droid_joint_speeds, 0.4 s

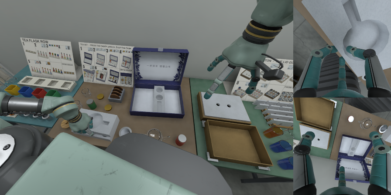R joints 107 29 -83 106 -115 125 125, 441 -104 412, 0 0 -100, 0 100 0, 142, tips 0 -82 147, 71 41 147, -71 41 147. L joints 86 94 -131 136 -146 71 42, 200 414 77, 0 -1 -100, 99 17 0, 27, tips 0 21 146, 18 -10 147, -20 -11 146. Torso joints 462. Base. Head 22 52. Camera 94 30 690, 56 23 -79, 37 -93 0

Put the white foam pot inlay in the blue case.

[0.00, 0.00, 0.00, 0.00, 0.00, 0.00, 0.00, 0.00, 0.000, 0.000, 0.000, 0.000, 0.000, 0.000, 0.000, 0.000, 0.000, 0.00, 0.00, 0.00, 0.00, 0.00, 0.00, 0.00, 0.92, 0.000, -0.017, 0.002, -0.014, 0.007, 0.001, 0.013, 0.008, 0.002, 0.000, 0.000, 0.000, 0.000, 0.00, 0.00]
